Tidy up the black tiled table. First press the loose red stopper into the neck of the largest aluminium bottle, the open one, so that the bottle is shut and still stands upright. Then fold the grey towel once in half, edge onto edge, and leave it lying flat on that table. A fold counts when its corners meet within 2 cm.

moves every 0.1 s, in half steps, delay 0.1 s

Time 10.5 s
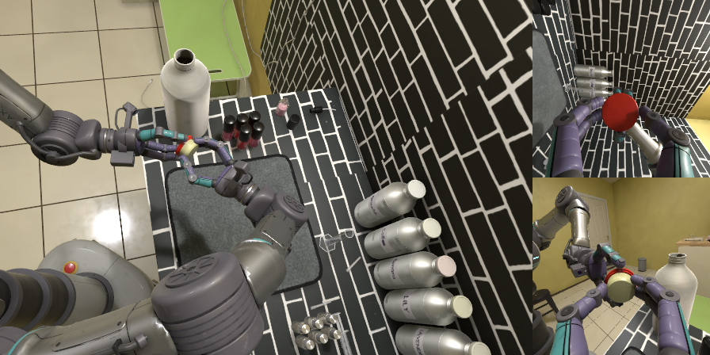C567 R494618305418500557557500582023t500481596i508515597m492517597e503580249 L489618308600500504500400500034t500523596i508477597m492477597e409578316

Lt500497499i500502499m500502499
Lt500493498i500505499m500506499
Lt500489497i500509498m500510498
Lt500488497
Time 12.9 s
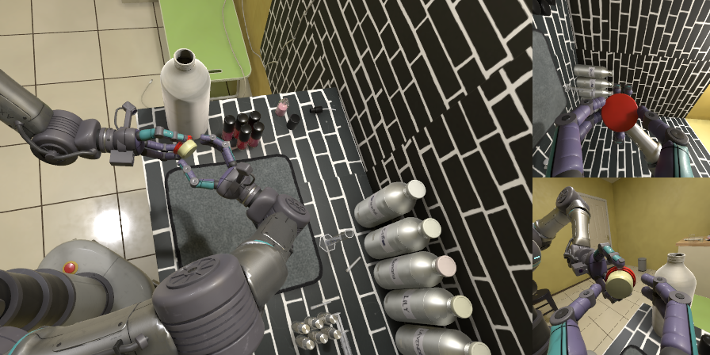C567 R495618304418500558558500582042t500473596i508526597m492526597e503581248 L489618308600500504500400500031t500521596i508479597m492480596e409578316

R554502462498506499500 L487498512505500504500
R555510466494514500500 L485496516510500508500
R548516476489524500500 L485494520515502510500
R539522488486536498500 L486490524520504515500
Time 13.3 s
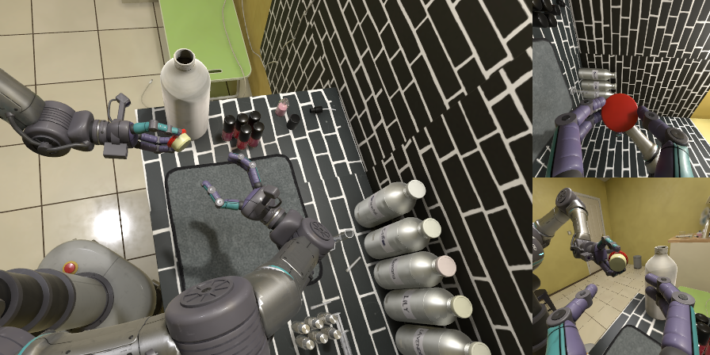C567 R506620297423502564564503577049t500469596i508530597m492530597e505583244 L486618311600504504505400495031t500521596i508479597m492480596e407576316

R533526494481544499500e498482478 L487490527522504520500m500507499
R529528497478546500500 L488490525524504521500
R530530499478546500500 L490488526526504521500
R530530499481546499500 L491488527526504521500
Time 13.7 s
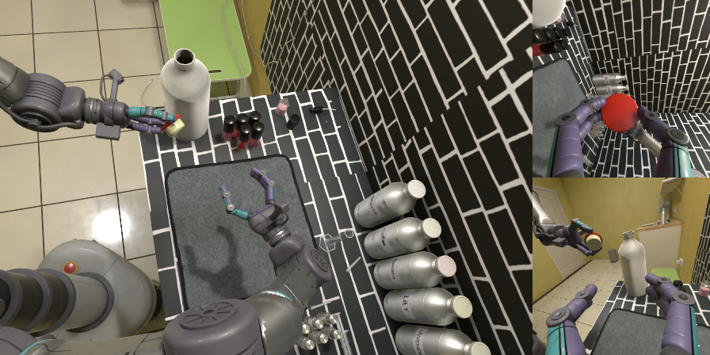C567 R514626296447513584585512552050t500469596i508530597m492530597e505581239 L483616316598518503518404478030t500521596i508479597m492480597e403570315

R530528499481546499500 L490488526526504521500
R530528499481546499500 L490488526525506523500
R530528501479546498500 L490490526525506523500
R530528501478546500500e494486500 L491490527526504521500
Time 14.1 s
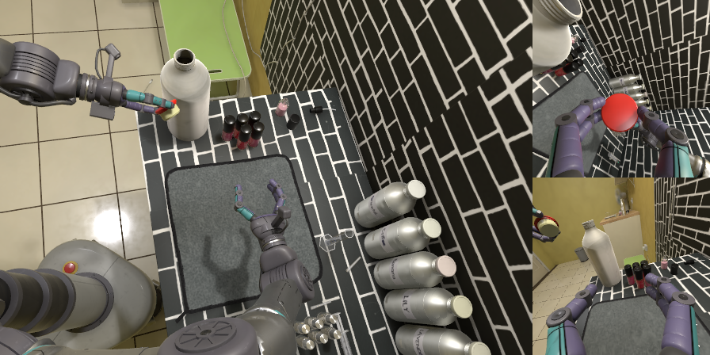C567 R522632296479526594597516518050t500469596i508530597m492530597e504578235 L481614322594533504532415459030t500521596i508479597m492480597e399564313

R530528499481546499500e495488502 L490488526526504521500
R530528499481546499500 L490488526526504521500
R530528501478546500500 L490490526524504521500
R529528503478546500500 L490490524524504521500
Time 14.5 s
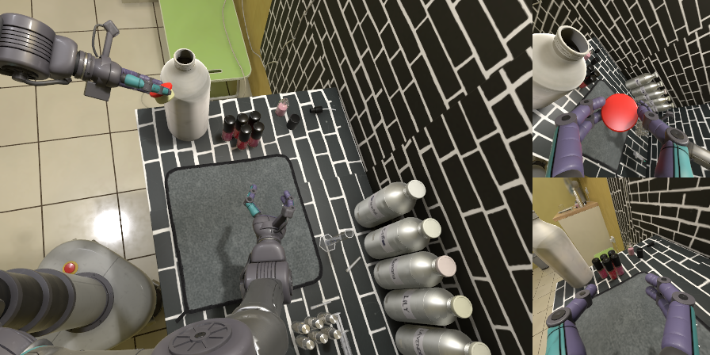C567 R529639296511541591597516481050t500469596i508530597m492530597e503575234 L479612328588547509543431442030t500521596i508479597m492480597e396562312

R530530501478546500500 L492490525526506521500
R530530501481546499500 L491488527526506521500
R532528502481546499500 L489488528526504521500
R533528503479546498500 L490490526526504521500
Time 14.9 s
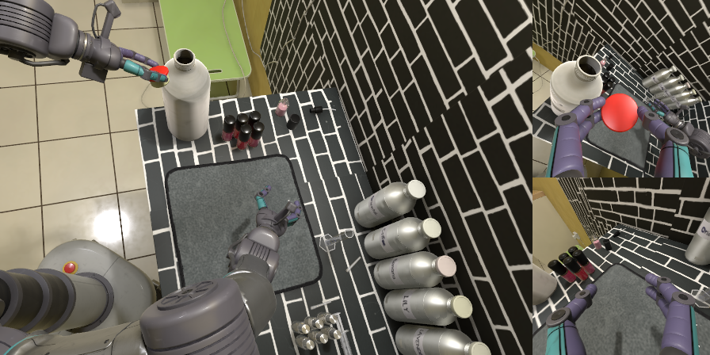C567 R535645297537552577587511451050t500469596i508530597m492530597e501574243 L477610333581557515549448431030t500521596i508479597m492480597e393563316

R532530500478548500500e454510602 L490490524526504521500
R530530499480548501500e429528627 L490490524524504521500
R532528502481546499500e405556639 L490490524524504521500
R530524506482542497500e411576613 L491492522523504518500
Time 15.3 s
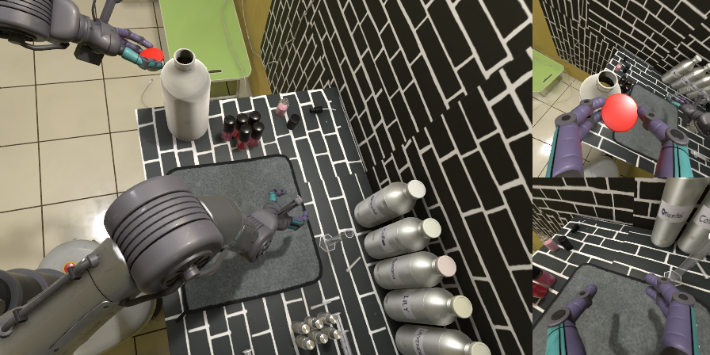C567 R543653296561564547561499421050t500469596i508530597m492530597e491577265 L475608340570566526554473420030t500521596i508479597m492480597e392564317

R527522509484540498500e437572570 L493492517517504516500
R522518505487532499500e469552533 L497494512513502512500
R514512502492522499500 L500496506508502507500
R506506500496512499500 L499498502
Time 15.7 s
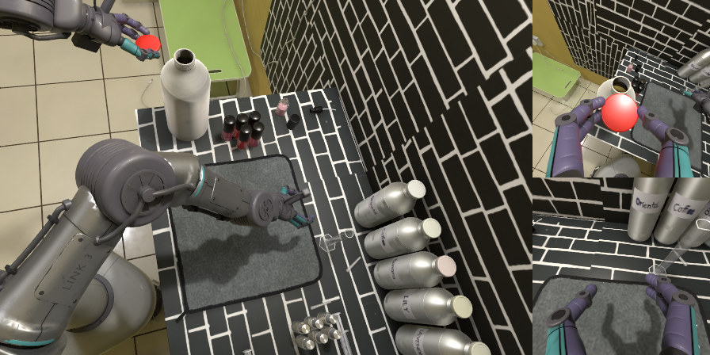C567 R549658297571567522539489409050t500469596i508530597m492530597e478591282 L473607343564570532554489417030t500521596i508479597m492480597e393565317

R502502501498504499500 L497500501502500501500
hold
hold
L506502502
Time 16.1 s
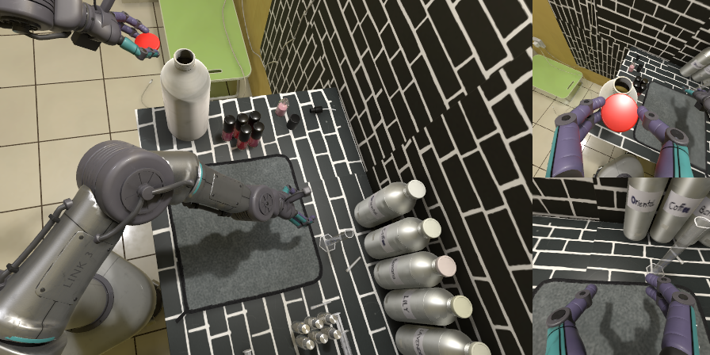C567 R549658297572567519536488407050t500469596i508530597m492530597e477593283 L473607344563570533554491416030t500521596i508479597m492480597e393565317

L515504506
L528508511
L536512517
L542516519
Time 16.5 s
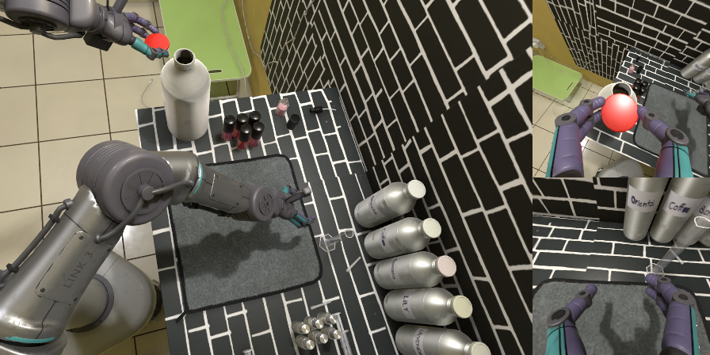C567 R549658297572567519536488407050t500469596i508530597m492530597e477593283 L478608346563570533554491416030t500521596i508479597m492480597e396567318

L541518521
L533516515
L520514508
L509512504
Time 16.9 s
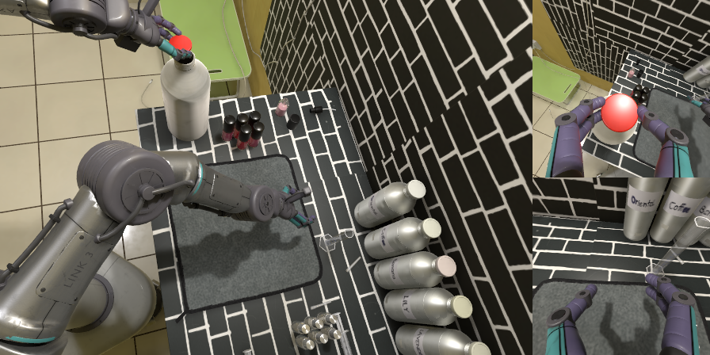C567 R549658297572567519536488407050t500469596i508530597m492530597e477593283 L485612349563570533554491416030t500521596i508479597m492480597e405577318

L502514501
L500512500
L500510500
L500510500
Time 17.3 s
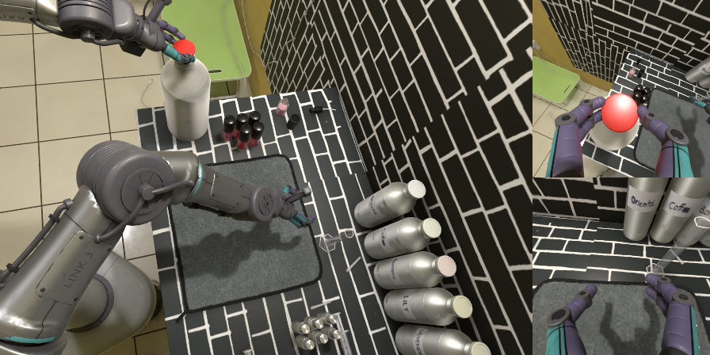C567 R549658297572567519536488407050t500469596i508530597m492530597e477593283 L486615350563570533554491416030t500521596i508479597m492480597e406579318

L498510499
L499508502
L501506503
L500506500
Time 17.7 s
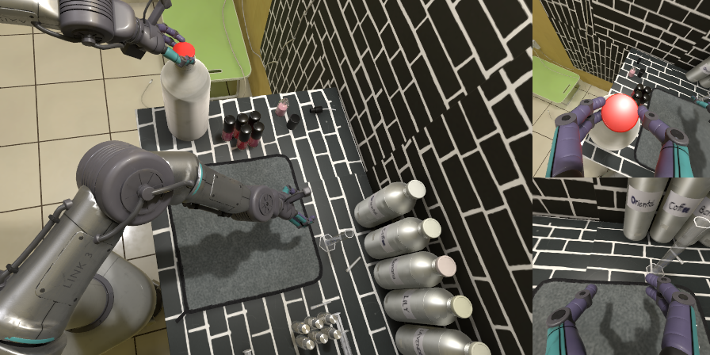C567 R549658297572567519536488407050t500469596i508530597m492530597e477593283 L486616350563570533554491416030t500521596i508479597m492480596e406579318

hold
hold
L500508500
L500510500
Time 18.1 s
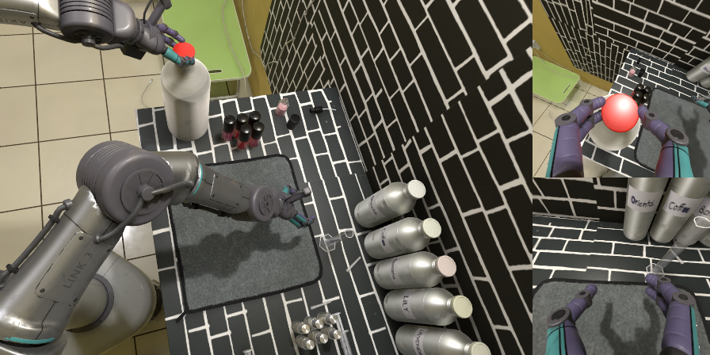C567 R549658297572567519536488407050t500469596i508530597m492530597e477593283 L486616350563570533554491416030t500521596i508479597m492480596e406579318

L500514500
L502518501502500501500
L502514501506500502500
L500510500507500505500
